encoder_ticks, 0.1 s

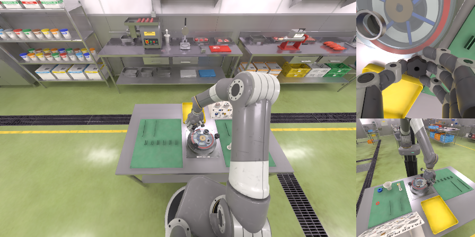R joints -19 44 15 101 -29 43 -101, 534 287 117, 0 0 -100, -71 71 0, 32, tips 0 -26 175, 30 21 177, 0 29 178, -30 19 176. Torso joints 906. Base. Camera 8 188 911, 55 25 -80, 41 -91 0
1830,2552,2223,3200,1721,2535,895,32,0,-26,175,30,21,177,0,29,178,-30,19,176,906,0,0,2048

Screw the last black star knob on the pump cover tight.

1786,2545,2169,3202,1787,2524,1108,17,0,-18,173,30,21,177,0,20,176,-30,19,176,906,0,0,2048
